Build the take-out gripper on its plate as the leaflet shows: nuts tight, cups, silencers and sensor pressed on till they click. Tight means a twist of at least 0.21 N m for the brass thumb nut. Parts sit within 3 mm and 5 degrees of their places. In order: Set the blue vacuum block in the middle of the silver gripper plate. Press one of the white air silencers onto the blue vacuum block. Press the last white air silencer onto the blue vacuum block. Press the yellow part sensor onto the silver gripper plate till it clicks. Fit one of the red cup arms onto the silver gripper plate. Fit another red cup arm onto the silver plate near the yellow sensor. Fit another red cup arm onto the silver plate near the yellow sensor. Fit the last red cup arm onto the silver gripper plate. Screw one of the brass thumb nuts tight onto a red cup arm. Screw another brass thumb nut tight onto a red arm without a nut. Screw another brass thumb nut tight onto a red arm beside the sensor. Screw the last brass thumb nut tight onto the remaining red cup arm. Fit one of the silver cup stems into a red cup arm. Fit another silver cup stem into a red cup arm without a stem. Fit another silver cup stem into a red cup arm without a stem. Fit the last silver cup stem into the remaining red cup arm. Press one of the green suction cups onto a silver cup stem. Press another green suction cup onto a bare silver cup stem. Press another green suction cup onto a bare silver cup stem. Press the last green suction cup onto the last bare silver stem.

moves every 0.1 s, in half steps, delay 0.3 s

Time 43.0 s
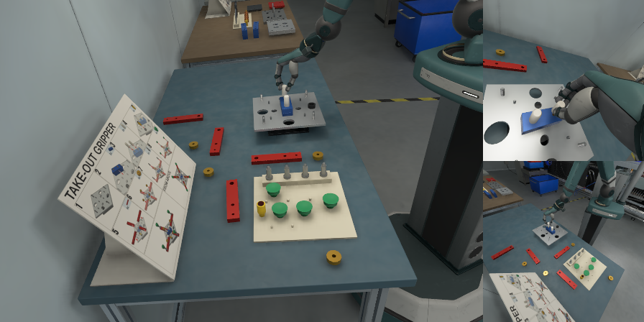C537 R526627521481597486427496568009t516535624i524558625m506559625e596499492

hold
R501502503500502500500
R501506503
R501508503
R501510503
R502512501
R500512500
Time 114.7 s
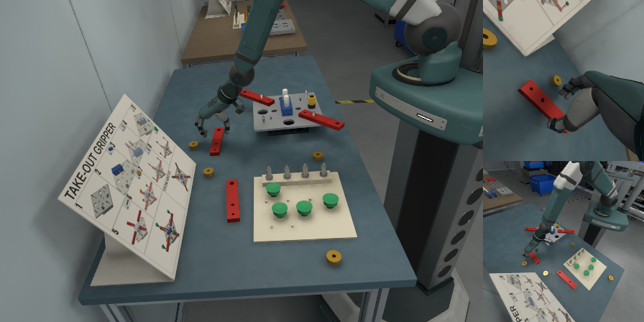C537 R465649495501598520400500506058t515510624i524583626m506584625e536521472

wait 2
R501516498t500507500i500496500m500495500
R499532497
R499538497i500496500m500495500
R498532499500500500500t500504500i500494500m500495500
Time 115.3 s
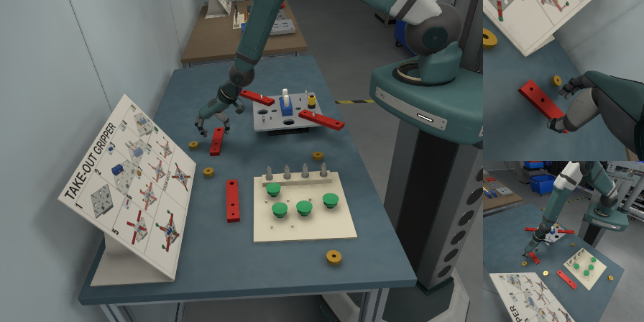C537 R464649495501598520400500506058t515510624i524583626m506584625e536521472

R503518499t500504500i500494500m500495500
Ri500493500m500495500
Rt500504500i500493500m500495500
R500502500t500504500i500493499m500495500
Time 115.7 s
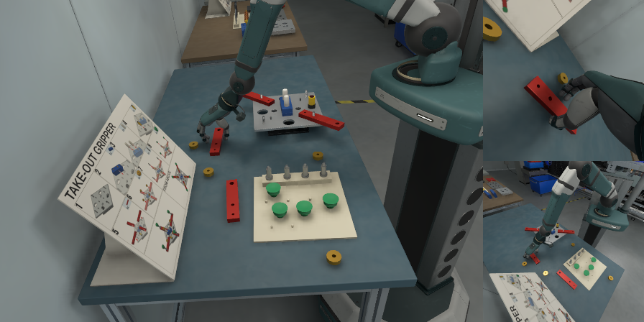C537 R464656495501598520400500506045t515517624i524578626m506578625e533526472

Rt500504500i500493499m500495500
Rt500504500i500493500m500495500
Rt500504500i500499500m500495500
Rt500499500i500501500m500495500
